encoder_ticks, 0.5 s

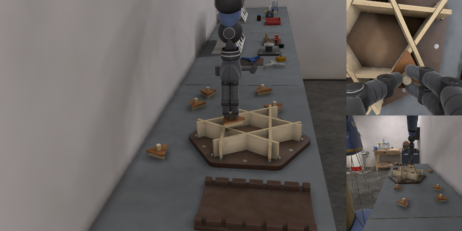R joints 94 26 -110 106 -68 -1 89, 709 -40 142, 1 7 -100, 18 98 7, 3, tips 0 -14 177, 15 11 178, -15 13 178. Torso joints 834. Camera 830 1173 669, 6 -91 -40, -100 -3 -7
3121,2345,799,3253,1274,2036,3063,3,0,-14,177,15,11,178,-15,13,178,834

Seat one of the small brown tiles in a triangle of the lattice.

3103,2329,801,3237,1283,2020,3072,0,0,-10,175,15,9,177,-15,11,177,835
